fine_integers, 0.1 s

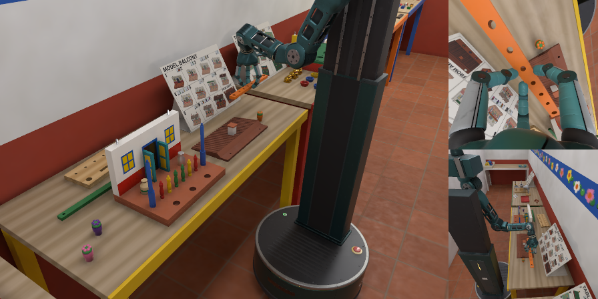R -23 -419 166, -1 6 -100, 82 57 3, 26, tips 0 -19 149, 25 14 152, -15 8 149. Base. Camera 1235 474 774, -66 -54 -53, -63 77 0
-2285,-41852,16568,-14308,-27512,-763,2618,0,-1891,14915,2467,1424,15239,-1453,839,14877,0,0,0

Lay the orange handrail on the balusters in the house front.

-1802,-39168,18088,-14407,-27436,-792,1098,0,-1592,14815,768,425,14539,-801,438,14526,2,0,0
